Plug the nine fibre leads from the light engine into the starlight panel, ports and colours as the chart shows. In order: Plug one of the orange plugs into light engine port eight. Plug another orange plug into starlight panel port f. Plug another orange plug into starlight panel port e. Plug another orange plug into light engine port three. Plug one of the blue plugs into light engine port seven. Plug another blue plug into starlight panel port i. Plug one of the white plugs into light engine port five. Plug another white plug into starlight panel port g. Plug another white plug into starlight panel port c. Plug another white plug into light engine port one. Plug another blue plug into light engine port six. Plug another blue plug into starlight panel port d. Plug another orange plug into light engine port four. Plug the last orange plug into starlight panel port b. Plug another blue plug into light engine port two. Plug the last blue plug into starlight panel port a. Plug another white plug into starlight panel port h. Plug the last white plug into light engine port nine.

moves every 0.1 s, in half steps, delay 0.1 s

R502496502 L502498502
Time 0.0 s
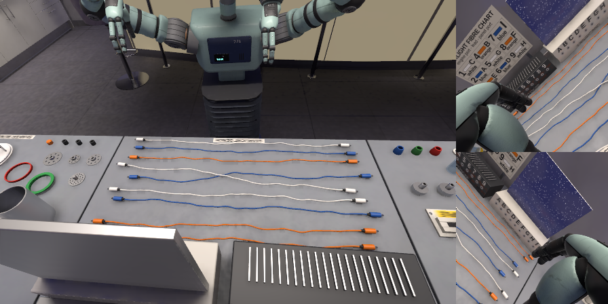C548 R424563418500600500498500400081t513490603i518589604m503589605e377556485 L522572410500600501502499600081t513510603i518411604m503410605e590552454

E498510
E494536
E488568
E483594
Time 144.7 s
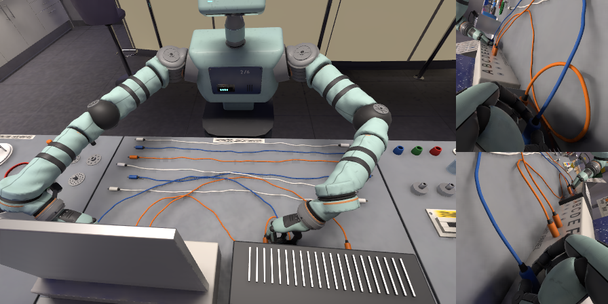C548 R397646309498596472600500492001t518529590i515548591m505538553e397603389 L524647301496592462599500489002t515472590i515452591m505462552e593606371

hold
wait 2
R506496503
R507496507
R505496508
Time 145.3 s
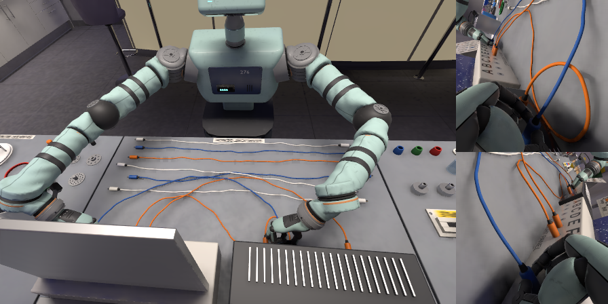C548 R397646309498596472600500492001t517529590i515548591m505538553e395604390 L524647301496592462599500489002t515472590i515452591m505462552e593605371

R505496510
hold
hold
hold
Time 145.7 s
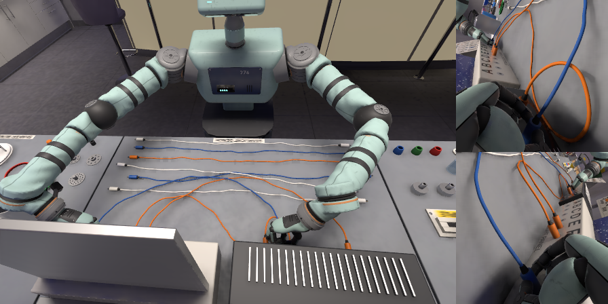C548 R397647309498596472600500491001t516529590i515548591m505538553e394604391 L524647301496592462599500489002t515472590i515452591m505462552e593605371

R505496508
hold
hold
hold
R505490510t501507496i502493496 L504490504t502492496i502507496
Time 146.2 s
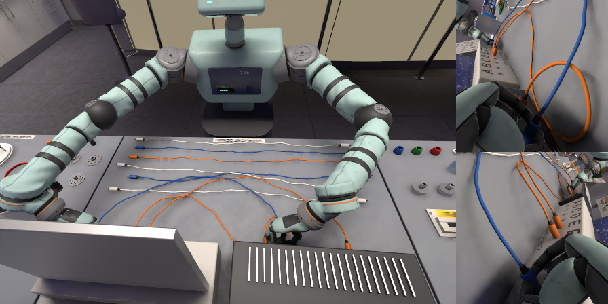C548 R397647310498596472600500491001t516529590i515548591m505538553e394604391 L524647301496592462599500489002t515472590i515452591m505462552e593605371

R505482512500502502500t501500500i500499500 L505482506500498500500t500499500i500501500
R506466518500506502500t500499500i500501500 L503468514500494500500t500501500i500499500
R504456524498508500500t500499500i499502500 L504458522500492500500t500502500i499499500
R503464526498510500500t500499499i500503499 L506466521500490500500t500503499i499498499m500500501
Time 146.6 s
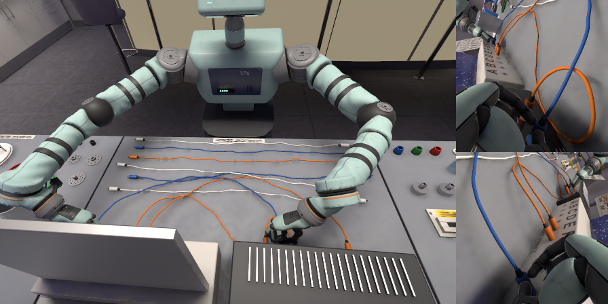C548 R397641312496596472599500488003t516528590i515549592m505538553e389602396 L525641303498592462600499493004t515473591i516451591m505462552e596602372

R502482522500512500500t499495500i499507500m500499504 L506482518500486500500t500505500i499493500m500501504
R504490518500516500500t499496500m500498506 L510490515500484500500t499503500m500502506
R502492520498518502500m500499507 L518492514500482500500m500501507
R500490524498522502500t499499500m500500505 L526492517500478500500m500500505
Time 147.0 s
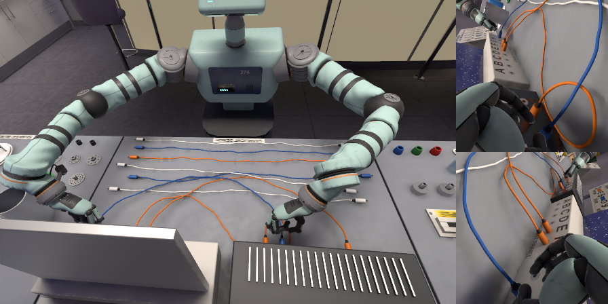C548 R397639316491596472597502476009t515524590i514555592m505536558e382601404 L527639306503592462600499505010t515477590i515445591m505464558e601599375

R500488524498524500500m500501504 L530490519498474500500m500499504
R500488524498526500500 L538490520498472500500
R500492524498530502500m500500502 L544492520500470500500m500500502
R501492526498532502500 L548494517500468500500
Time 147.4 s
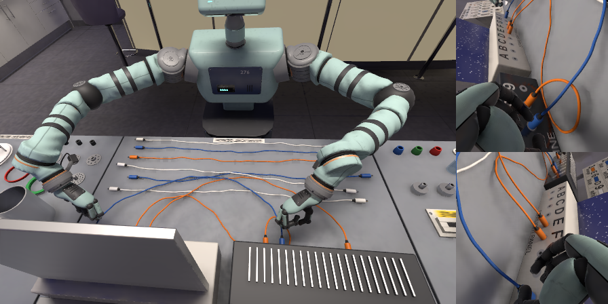C548 R397637321484595473590503456010t515523590i514556592m505537562e376599413 L535637310511592462596500527010t514477590i515444591m505463562e608594380

R499492526498532502500 L550494515500466500500
R501494526496532502500 L552494519500466498500
R501496526496534502500 L554494521500464498500
R501494528498534502500 L554496521500464500500
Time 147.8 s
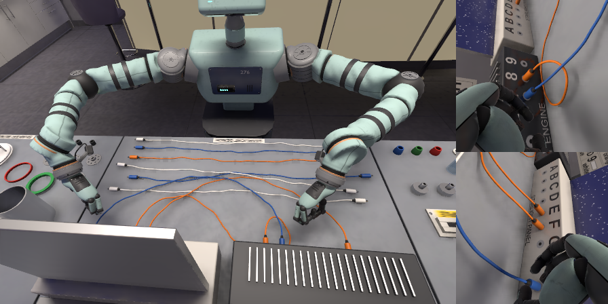C548 R396636327476594477575503434010t515523590i514556592m505536562e372593422 L547637314521592466586499552010t514477590i515444591m505464562e615590387

R501494530498534502500 L554496521500466500500
R501498528498534502500 L552496521500466498500
R501498528498532502500 L550496521500466498500
R501500528498530502500 L548500521500468498500
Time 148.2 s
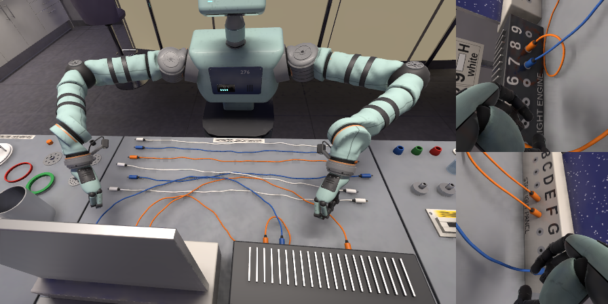C548 R396636333468593482556503417010t515523590i514556592m505536562e370589428 L559636319530591472569499572010t514477590i515444591m505464562e620588393

R501504528498530502500 L546502521500470498500
R499506528498530502500 L546504521500470500500
R499508530498528502500 L547508523500470500500
R501512530498526502500 L545510524500472498500
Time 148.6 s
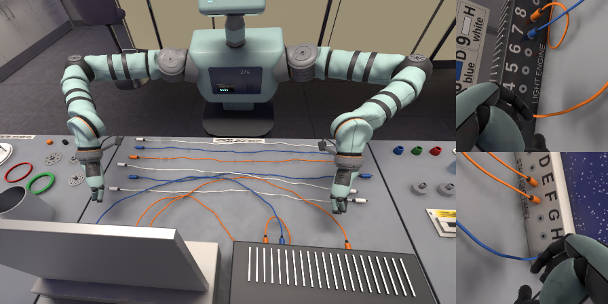C548 R395638339464592488535502406010t515523590i514556592m505536562e370587431 L570638324536591480550499586010t514477590i515444591m505464562e623586399

R499512530498526502500 L542512522500472498500
R499512530498526502500 L540512520500474498500
R499512528498526502500 L538514522500476500500
R499514526498524502500 L538516522500476500500
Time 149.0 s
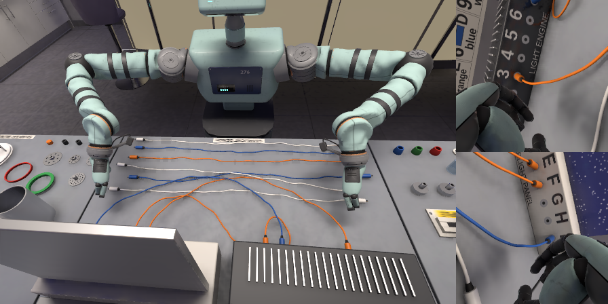C548 R395641346460592494516501401010t515523590i514556592m505536562e369587433 L579642329539591487532500595010t514477590i515444591m505464562e626585403

R499514526500522502500e502498496 L536516520500478498500
R500514524500520502500 L536514518500480498500e503494508
R500512522498518502500 L532510517500480500500
R500512520500516502500 L528508515500482500500
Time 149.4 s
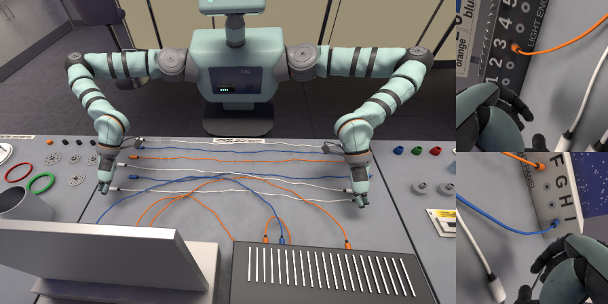C548 R394645351458591500500500400010t515523590i514556592m505536562e369586433 L587645332541591494516500599010t514477590i515444591m505464562e627584406

R500514518500514500500 L524512516500486498500
R499506510500508500500 L515506509500492498500
L504500504500496500500
L500496502
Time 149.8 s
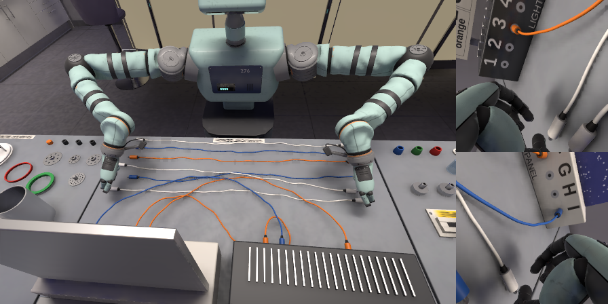C548 R394647353458591503494500400010t515523590i514556592m505536562e369587432 L590647334542591497509500600010t514477590i515444591m505464562e628584407

hold
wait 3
R498498500 L500496500
hold
hold
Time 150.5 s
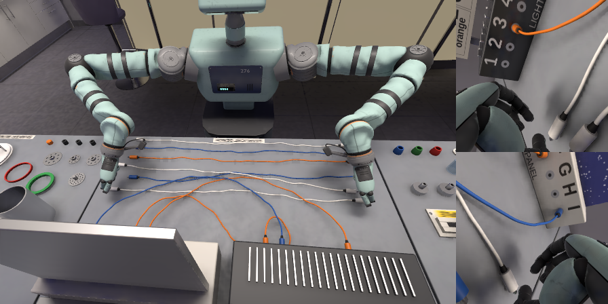C548 R394647353458591503494500400010t515523590i514556592m505536562e369587432 L590647334542591497508500600010t514477590i515444591m505464562e627584407

hold
R498504502498504500500 L498506500
R498510500498506500500 L496514498
R498514498500504500500 L498518496
R498518500500504500500 L497520494
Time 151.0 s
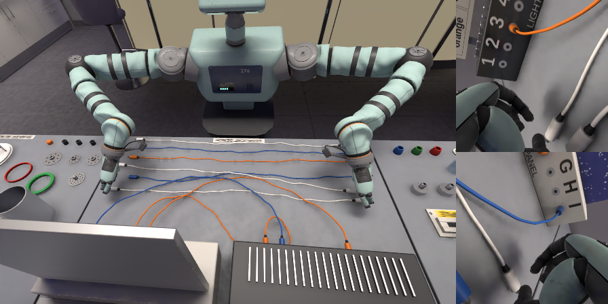C548 R394649353458591503491500400010t515523590i514556592m505536562e369589431 L589649334542591497508500600010t514477590i515444591m505464562e627586405

R498518502 L498520496
R498516502 L500518498
R500512502 L499510492498502500500
R502508502 L498504484
